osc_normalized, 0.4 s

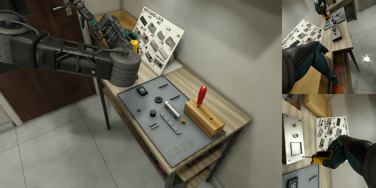R 534 -71 215, 38 -36 -85, 66 75 -2, 36, tips 19 20 124, 22 71 125, 4 70 125, -13 70 120. L 453 394 150, 0 0 -100, -42 91 0, 96, tips 15 12 123, 21 -106 124, 4 -106 125, -13 -107 122. Base. Camera 93 -871 783, 37 60 -71, 85 -53 -1

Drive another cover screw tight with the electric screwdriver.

[-0.020, 0.100, 0.162, 0.000, 0.000, -0.041, 0.57, -0.010, 0.000, 0.000, 0.000, 0.000, 0.000, 0.000, 0.000, 0.000, 0.007, -0.008, 0.004, 0.000, 0.000, 0.000, 0.000, 0.000, 0.000, -1.00, 0.000, 0.000, 0.000, 0.000, 0.000, 0.000, 0.000, 0.000, 0.000, 0.000, 0.000, 0.000, 0.000, 0.000, 0.000]
